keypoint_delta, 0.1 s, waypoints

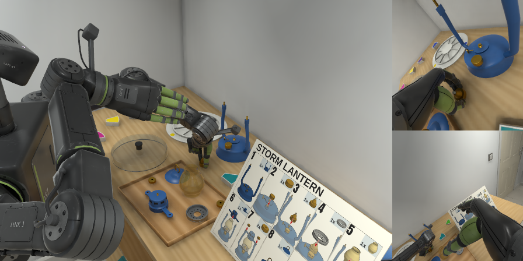R -91 418 806, 29 60 75, 94 -2 -35, 96, tips 15 -12 123, 21 106 124, 4 106 125, -13 107 122, -28 104 102. L 10 854 1173, 0 100 0, 16 0 -99, 25, tips 15 -25 124, 24 -64 125, 5 -66 125, -10 -43 56, -22 -42 51. Base. Camera 870, -1 53 85, 100 2 0

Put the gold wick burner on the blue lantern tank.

R500500500 L500494500497500515503500485t502480495i498510497m500509497r500500500l501501501 B501500500
